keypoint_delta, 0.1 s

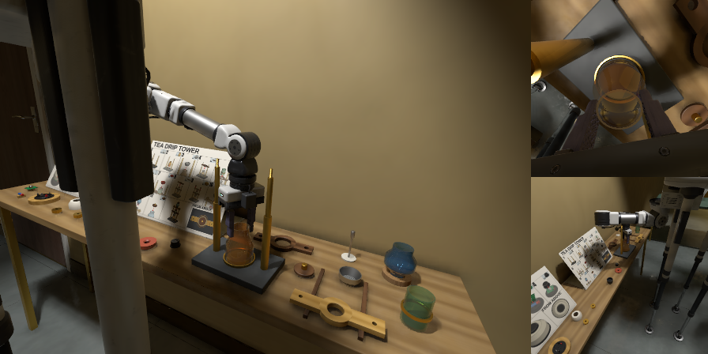R -47 320 597, 0 100 0, 82 0 58, 49. Base. Camera 432, 2 28 96, 100 -6 0

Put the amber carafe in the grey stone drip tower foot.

R500500500485500489516500511 B500500500
